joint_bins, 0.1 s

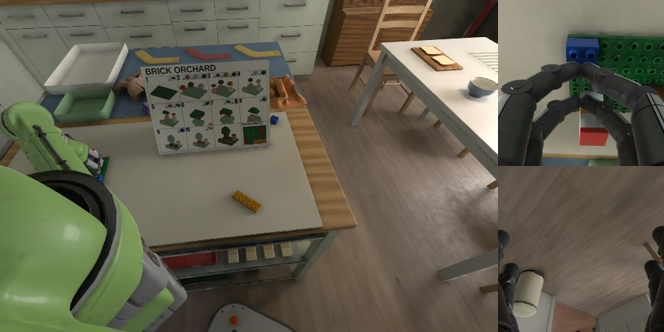R joints 75 -19 49 84 127 130 72, 157 -588 818, -6 -20 -98, 96 -27 0, 126, tips 18 -74 147, 18 74 147, -18 74 147, -18 -74 147. L joints 68 4 77 28 49 -123 -79, 301 679 924, 17 12 -98, -57 82 0, 0, tips 18 6 147, 18 -8 147, -18 -7 147, -18 7 147. Torso joints 673. Base. Head 24 52. Camera 100 31 1513, 56 25 -79, 40 -92 0

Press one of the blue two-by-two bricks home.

128 128 128 128 128 128 128 255 128 128 128 128 128 128 128 128 128 128 128 128 128 128 127 129 127 130 127 0 128 125 126 128 132 126 128 132 126 128 124 126 128 128 128 128 128 128
